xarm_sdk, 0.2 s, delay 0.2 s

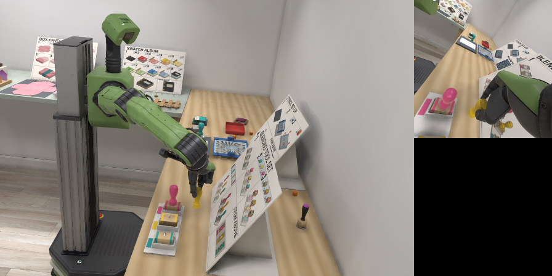R 429 -569 103, 1 6 -100, 42 91 6, 13, tips 15 27 124, 15 65 125, 7 45 62, -10 43 55. Base. Camera 380 -1510 675, 6 92 -39, 100 -3 10
arm.set_servo_cartesian([428.5, -569.0, 103.4, 176.7, -0.8, 155.3])
arm.set_gripper_position(116)
arm.move_thumb(14.8, 26.8, 123.8)
arm.move_index(15.4, 64.9, 125.4)
arm.move_middle(6.9, 45.0, 62.4)
arm.move_ring(-10.0, 43.3, 55.5)
base.move(0.0, 0.0, 0.0)

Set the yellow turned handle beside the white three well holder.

arm.set_servo_cartesian([425.8, -565.1, 75.3, 176.6, -0.8, 156.3])
arm.set_gripper_position(0)
arm.move_thumb(15.5, 38.8, 120.8)
arm.move_index(17.0, 52.9, 122.1)
arm.move_middle(6.8, 45.0, 62.3)
arm.move_ring(-9.9, 43.3, 55.4)
